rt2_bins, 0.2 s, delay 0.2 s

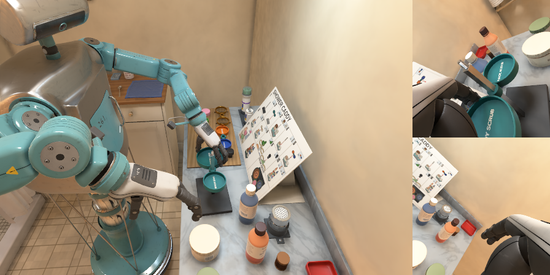R 370 -431 383, 0 0 -100, 100 0 0, 96, tips 15 -12 123, 21 106 124, 4 106 125. L 476 -63 159, 0 2 -100, -76 65 1, 95, tips 15 9 123, 21 -101 126, 5 -100 125. Base. Camera 448 -691 787, 2 76 -65, 100 -5 -3

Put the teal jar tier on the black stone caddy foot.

0 128 128 128 128 128 128 0 128 128 128 128 128 128 128 128 128 129 128 99 127 128 130 41 128 128 128 128 128 128 128 128 128 128 128 128
